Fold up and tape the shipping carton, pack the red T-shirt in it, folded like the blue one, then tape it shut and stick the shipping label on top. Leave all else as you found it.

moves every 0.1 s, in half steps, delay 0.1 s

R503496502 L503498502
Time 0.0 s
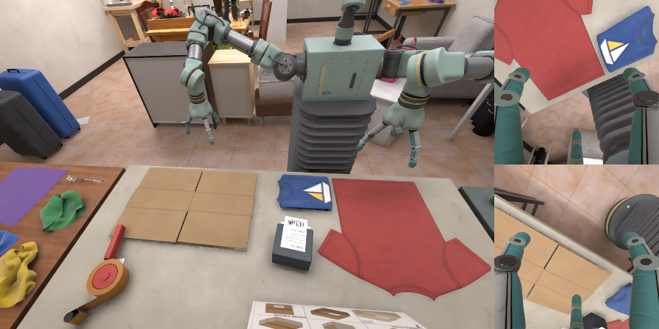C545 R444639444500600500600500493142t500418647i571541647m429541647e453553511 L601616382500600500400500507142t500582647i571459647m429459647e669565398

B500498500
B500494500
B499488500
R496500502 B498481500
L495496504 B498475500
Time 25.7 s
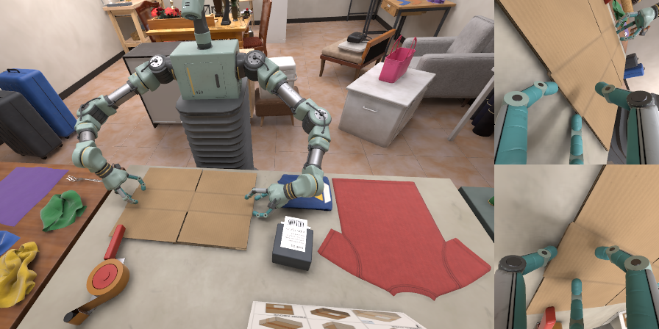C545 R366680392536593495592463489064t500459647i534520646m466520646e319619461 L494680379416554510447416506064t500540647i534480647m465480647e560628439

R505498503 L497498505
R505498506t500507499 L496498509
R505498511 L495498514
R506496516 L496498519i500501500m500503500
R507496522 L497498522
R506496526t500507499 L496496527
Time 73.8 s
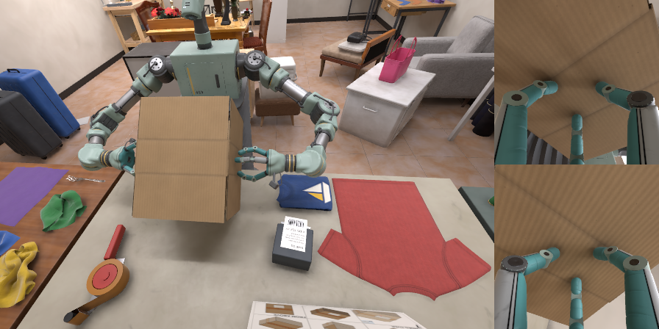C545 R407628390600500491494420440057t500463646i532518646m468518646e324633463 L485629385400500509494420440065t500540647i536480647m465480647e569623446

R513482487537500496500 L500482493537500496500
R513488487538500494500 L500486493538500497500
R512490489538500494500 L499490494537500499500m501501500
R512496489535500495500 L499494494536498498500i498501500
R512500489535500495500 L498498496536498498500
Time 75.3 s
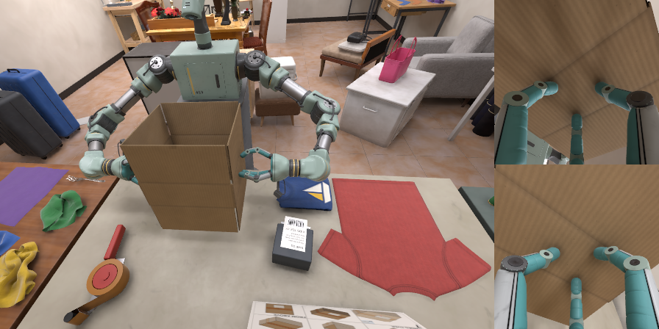C545 R409634384600500492492484402058t500463646i532519646m467518646e327630456 L488633382400500508492484402063t500539647i534480647m466481647e568621444

R508518503519500496500 L492518504520498499500
R508516503518500498500 L492516504518498498500i498501500
R508514503516500498500 L492514504516500498500t500501500
R508512503511500498500 L492512504513500499500
R508508503508500498500 L492510504
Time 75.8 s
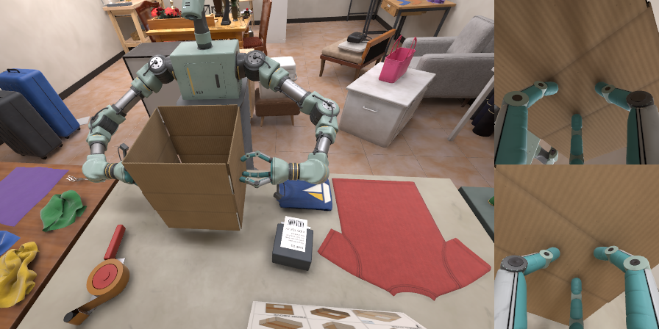C545 R409638384600500492492495400058t500463646i533519646m467518646e328631456 L488637382400500508492496400063t500540647i534480647m466480646e567622444

R506506502507500497500 L492506504507500500500
L492502504
R508500503 L492502504m499499500
hold
R508496503500500500500 Lm499499501
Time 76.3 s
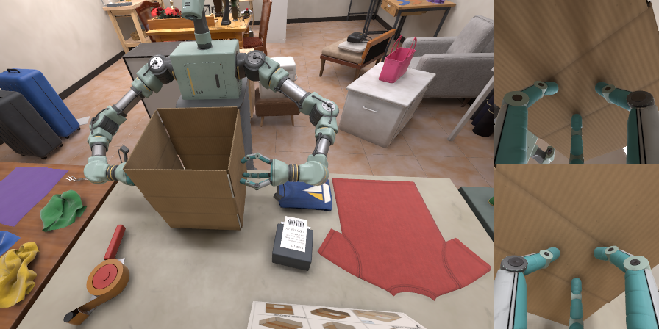C545 R409640384600500492492499400059t500463646i533519646m467518646e328631456 L488639382400500508492500400063t500540647i534480646m466480646e567622444

R508496503 L492498504
hold
R506496502 L491498503m499498501
L491498503
hold
R508496503 L492498504
hold
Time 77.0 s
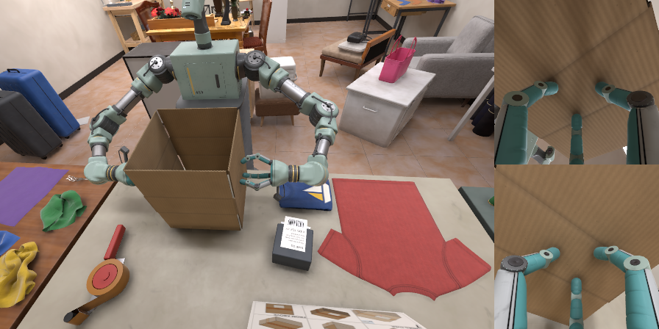C545 R409640384600500492492499400059t500463646i533519646m467518646e328631456 L488639382400500508492500400063t500540647i534480647m466480647e567623443

Lm498498500
Li499500500
hold
Lm498498501
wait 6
R508494503498500499500 L491498503497498501500
Li499501501
R508496503496500499500 L492498504494500501500
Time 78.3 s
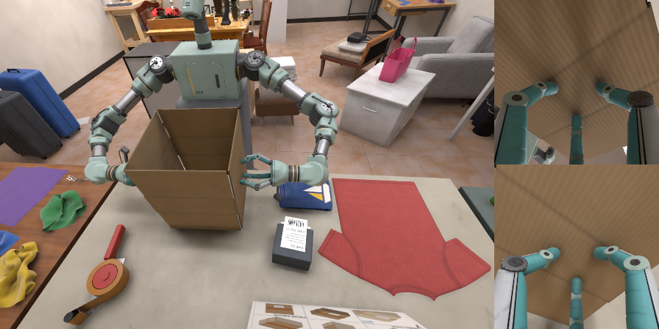C545 R409641384600500492492499400059t500463646i533519646m467518646e328632456 L488639382400500507493499400064t500540647i534480646m466480646e567623444

R508496506493500500500 L491500503493500500500m498498501
R509496511490500500500 L490500500490500500500
R509496518488500499500 L491500496489498502500
R510496524490498500500 L490500493491498503500i500501500
R511498527491498499500 L490500493492498502500
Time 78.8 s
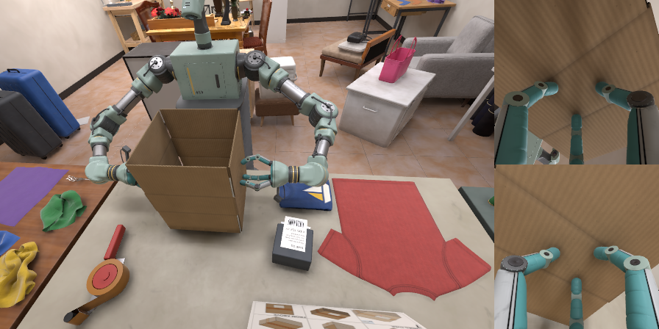C545 R410641386600500493493492401059t500463646i533519646m467518646e328632457 L488640381400500507493493400064t500540647i534480647m466480647e566624443

R511496527 L490498490494498501500
R511496527497498498500 L488496492
R511494527498498499500 L488496492497496501500
R511494527 L488496492t500499500
R512494528500498500500 L488498492i501501500
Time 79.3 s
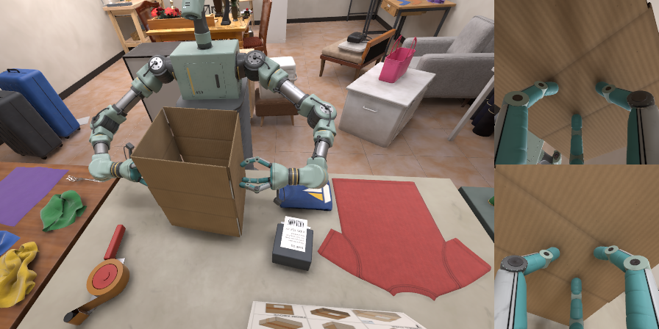C545 R410641391600500494494490401059t500463646i533518646m467518646e326633460 L488640378400500506494490401063t500540647i534480647m466480647e565624442

R512494528 L488498492500498500500
R514494526500498500500 L486498493500498500500m497498501
R514494526 L486496493500496500500
R514494526499498497500 L486496493i500500501
R514496526499498497500 L486496493m497496502
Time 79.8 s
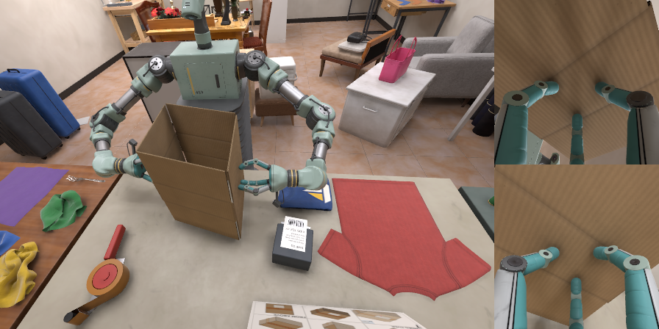C545 R412641396600500496496490401059t500462646i533518646m467518646e324633463 L487640376400500504496490401062t500540647i534481646m466482646e563624441

R514496526 L486498493500498500500i501499501
R512494525500498500500 L486498495500498500500i501498501m497496501
R512494525500498500500 L486498495
R515494525 L486496495500498500500i500497500
R515496525498498499500 L485496494500496500500i500497500
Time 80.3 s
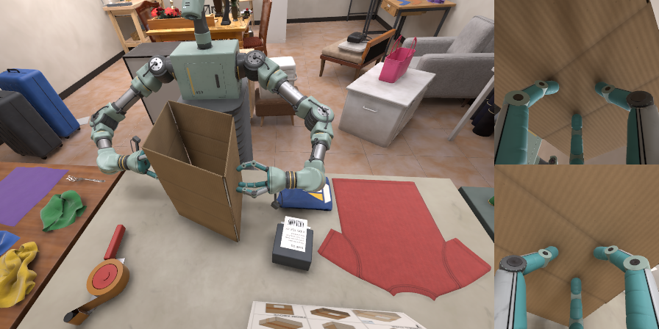C545 R414641401600500497497490401060t500460647i533518646m467518646e322633465 L485640374400500503497490400064t500539647i535482647m465480647e562625439

R515496525 L485496494
R513496523500498500500 L485496494
R512494525500498500500t500499500i502502501m499502500 L487496494500498500500m499499500
R510496524i502502501 L487496494
R511496522500498500500i503502501m499502501 L489496495500496500500i500501500
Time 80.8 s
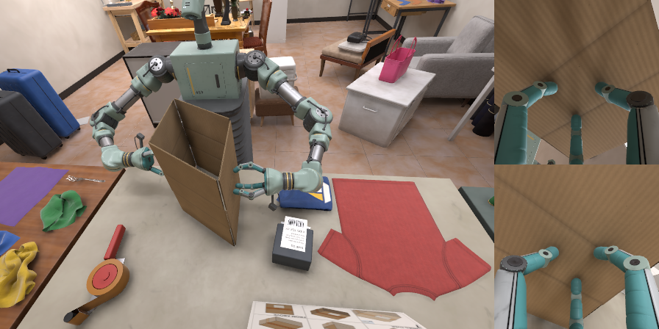C545 R416641406600500499499490400061t500461647i533519646m466519646e321633467 L482640372400500501499490400065t500539647i535479647m465479647e560625438

R511496520 L491496496
R509496518500498500500i503502500 L492496497m499499500
R509498516i501501500m499502500 L492496497
R507498514498498499500i500500499 L492496497m499500500
R507498512i499499500 L493498500
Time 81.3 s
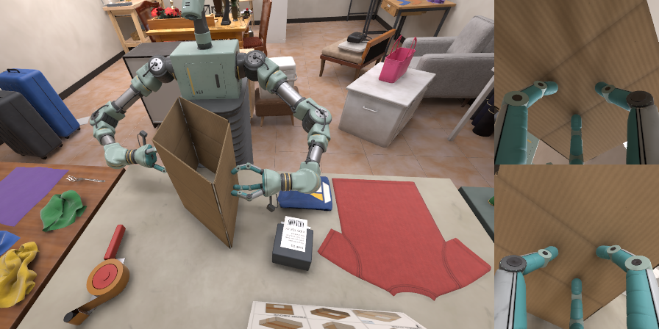C545 R418641410600500499499490400064t500460647i536521647m466520647e320633469 L481640370400500500500491400064t500539647i535480647m465479647e559626437

R506496509 L493498500500498500500
R505496506500498500500
R505496506
hold
hold
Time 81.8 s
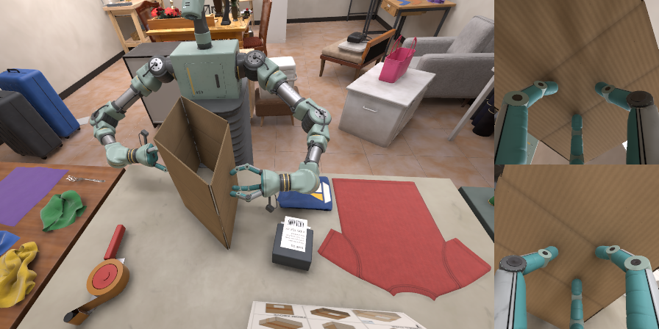C545 R419641411600500501501490400064t500460647i535520647m465520646e320633469 L480640370400500499501491400064t500539647i535480647m465480646e559626437

hold
hold
Rm499501501 Li499500500
hold
Lm499498501
hold
hold
Rm499501500
Lm499497500
hold
hold
Lm500498500
hold
hold
hold
hold
Lm500499501
Rm500501501
hold
hold
hold
Rm500502500
Lm500499500
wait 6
Lm500499500
hold
Rm499502500
hold
R500498500
R498498499 L501496503
R498498496m500501500 L502496504
R496498495 L504496505
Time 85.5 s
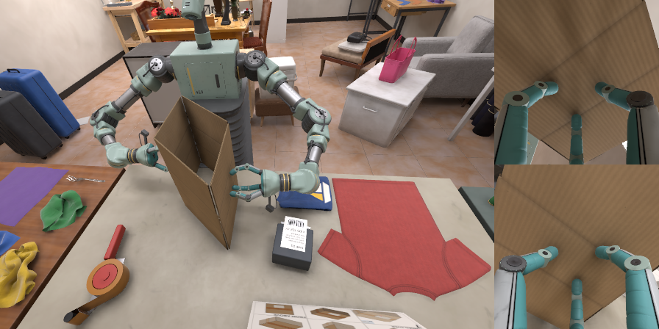C545 R419641411600500501501490401064t500460647i535520647m465521647e321633469 L480640370400500499501491400063t500539647i534480647m466480647e559626437

R496498492500502500500 L505498506m499500500
R492498490 L505498506498502499500
R492498487 L505498506m499501499
R491498484m500499500 L507496507
R492498483500502500500 L507496507500502500500
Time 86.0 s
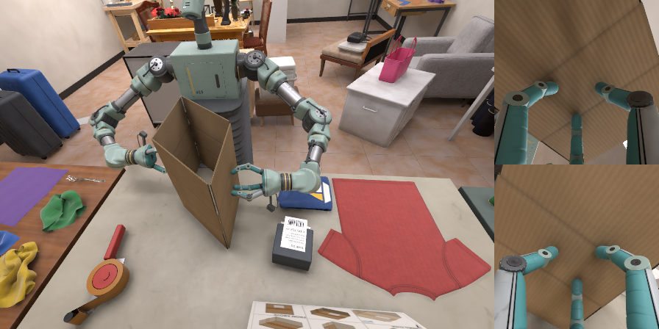C545 R417641408600500500500490400064t500460647i535520647m465521647e321633468 L481640370400500500500490400063t500539647i534480647m465480646e559626437

R492498483 L509496508m500499500
R491498482 L509496508
R490496479498502499500 L509496508500502500500m500500501
R492496480 L508498510
R492496480500504500500 L508498510500502500500
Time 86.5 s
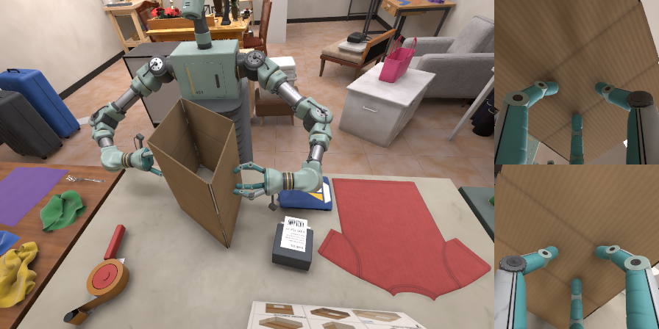C545 R415641404600500499499490401063t500460647i535520647m465519646e322633466 L483640372400500501499490400063t500539647i534480647m465481646e560625438

R492498480 L508498510500502500500m500499501
R490498479m500501500 L507496512m500499500
R491498477500502500500 L505496511500502500500
R491496477 L505498511500502500500
R493496478 L505498511
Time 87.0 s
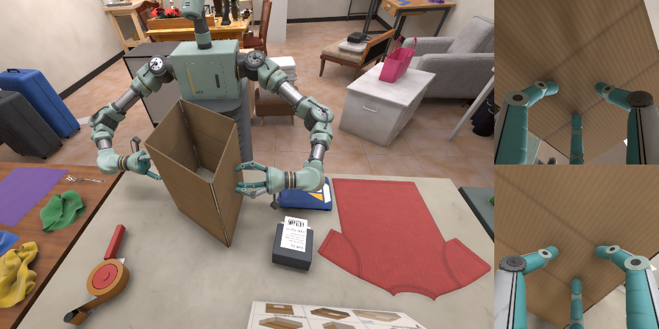C545 R414641399600500497497490401064t500460647i535520647m466520646e323633464 L484640373400500502498491400063t500539647i534480647m465480647e561625439

R493496478500502500500 L507498512500502500500
R493498478 L507496512
R493498478500504500500 L507496512500504500500
R493498478 L505498511
R494498477 L505498511
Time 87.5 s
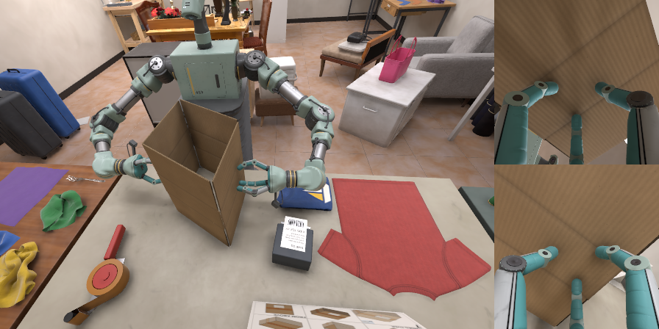C545 R412641394600500496496490401064t500460647i535520647m466520646e325632461 L486640375400500504497491400063t500539647i534480647m465480647e562625440

R494496477498502499500 L504498512498502499500
R494496477 L504496512
R494496477500502500500 L504496512500502500500
R496498478500502500500 L502498511500502500500
R496498478 L502498511
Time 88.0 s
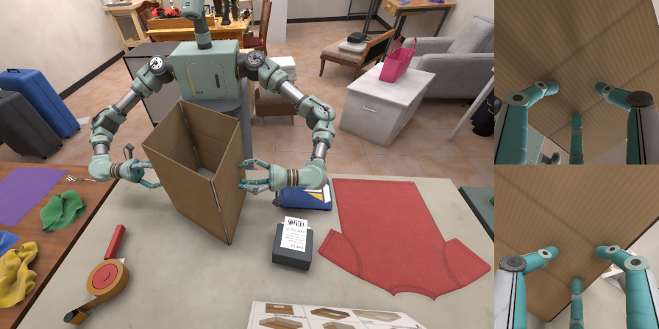C545 R411641388600499494494490401064t500460647i535520647m466520646e328632457 L487640377400500505495491401063t500539647i534480647m465480647e564624441

R496498481500502500500 L502498511500502500500
R498498482
R498498484500502500500 L502496508500502500500
R499498487 L502496508
R500496490500502500500
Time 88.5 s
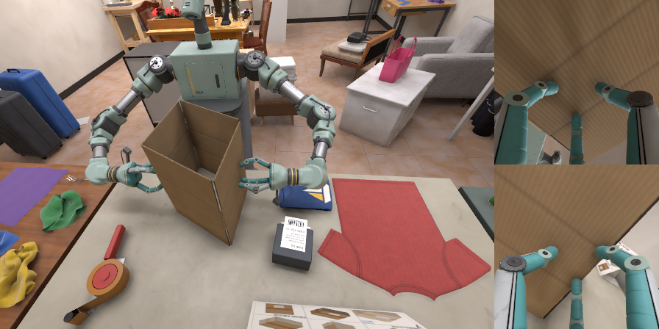C545 R410641384600499493493490401063t500460647i535520647m466520646e329632455 L487640378400500506494491401063t500539647i534480647m465480647e564624442

R500496493 L500496507
hold
R498498499
hold
L498498503
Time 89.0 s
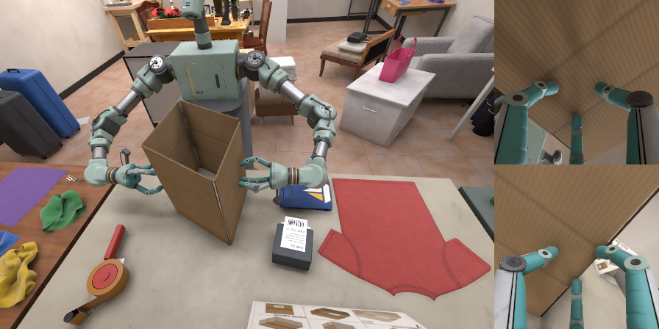C545 R410641381600499492492490401063t500460647i535520647m466520646e330632453 L487640379400500507493491401063t500539647i534480647m465480647e565624442

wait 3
Lm501500500
hold
L495496504
hold
hold
L499498502
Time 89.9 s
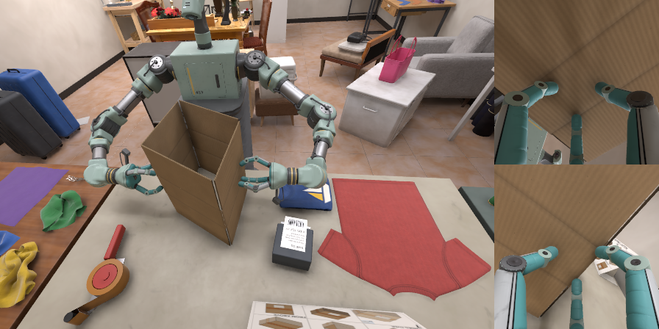C545 R410641381600499492492490401063t500460647i535520647m466520646e330632453 L487640379400500507493491401063t500539647i534480647m465480646e565624442

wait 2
R502498508500502500500 L499498502500502500500
R502498516 L498498499
R504500529502504501500 L498498496502504501500
R506500541503504499500 L497500491503506499500
R510502550504506501500 L496502488506508499500
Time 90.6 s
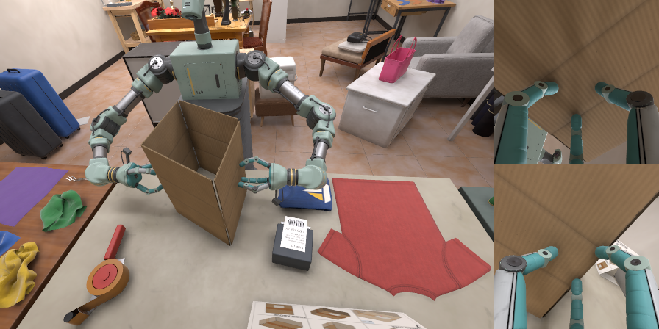C545 R410641384600500491491491401063t500460647i535520647m466520646e328632457 L487641379400500509492491401063t500539647i534480647m466480646e563625440

R511502556506506499500 L496502485506508499500
R511502558506508499500 L495502482506508499500
R512502561506508499500e476512549 L495502482506508499500
R512504561506508499500 L495502482506508499500
R510504560506506499500 L496502485506508499500
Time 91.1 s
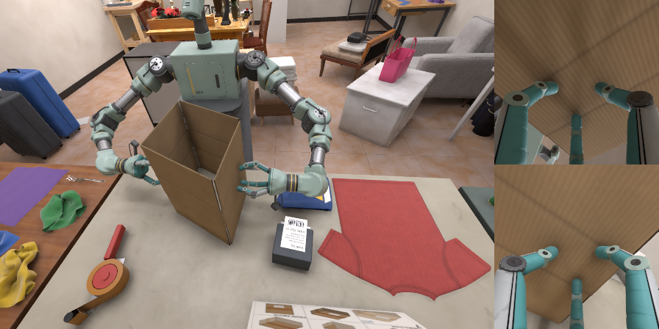C545 R413642396599500485485495401064t500460647i535520647m466520646e321634468 L486642375401500515485495401063t500539647i534480647m466480646e555624433

R509504557506506499500 L495502487506508499500
R508502552506506499500 L495502487
R508502542 L495500489503504499500
R507500529 L497498493503504499500
R503500517
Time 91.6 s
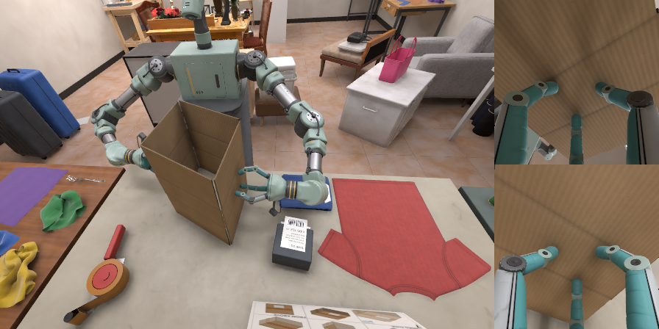C545 R414644405598500481481499402064t500460647i535520647m466520646e318634475 L485643372402500519481499402063t500539647i534480647m466480646e549624429

R502498508 L499498502
R502498504500500500500
hold
R501498503
hold
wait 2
